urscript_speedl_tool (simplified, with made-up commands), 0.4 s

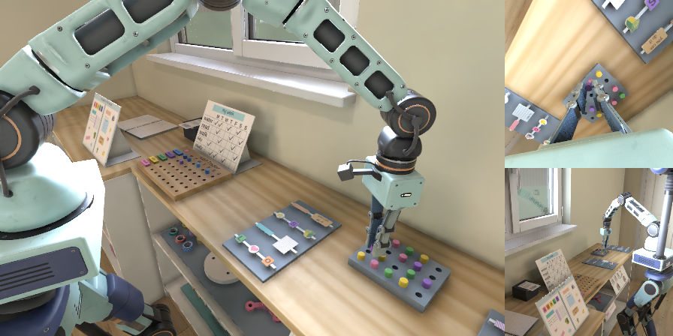R 248 427 452, 2 100 0, -12 0 99, 14. Base. Camera 1281, -1 48 88, 100 2 0

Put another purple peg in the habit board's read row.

speedl(in_tool([0.148, 0.186, 0.000, -0.01, 0.01, -0.48]), a=5)
rq_move(240)
set_base([0.000, 0.000, 0.000])
